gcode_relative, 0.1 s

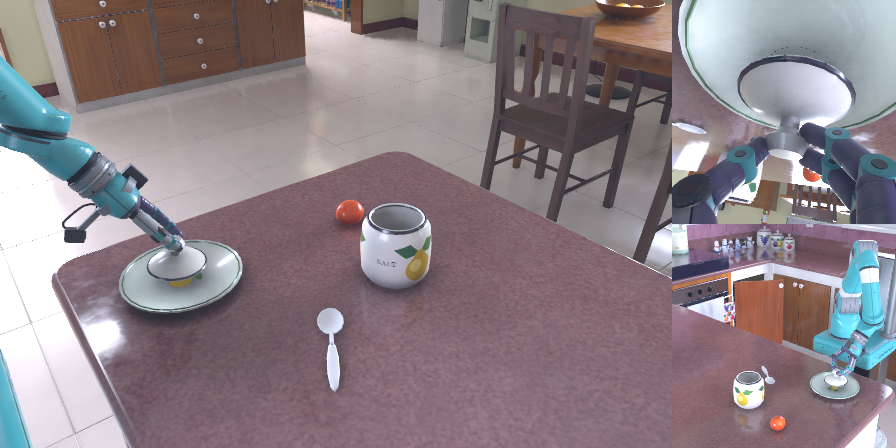R 420 183 77, 53 -25 -81, 18 97 -18, 18, tips 0 -16 122, 10 17 123, -10 16 123. Camera 219 -510 513, 49 70 -52, 81 -59 -2

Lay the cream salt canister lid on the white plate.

G91 G1 X0.1 Y0.1 Z-1.2 A0.0 B0.0 C0.0 S3.0
